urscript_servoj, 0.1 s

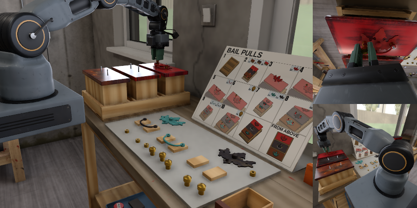R joints -18 62 45 0 73 -170, 656 189 190, 0 0 -100, 12 -99 0, 17. Torso joints 581. Base. Camera -81 -795 376, 56 76 -32, 80 -60 0
servoj([-0.3068, 1.0775, 0.7888, 0.0002, 1.2742, -2.9588])
rq_move(208)
set_torso([0.581])
set_base([0.000, 0.000, 0.0000])

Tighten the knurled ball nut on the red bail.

servoj([-0.3060, 1.0704, 0.7968, -0.0001, 1.2733, -2.5235])
rq_move(255)
set_base([0.000, 0.000, 0.0001])
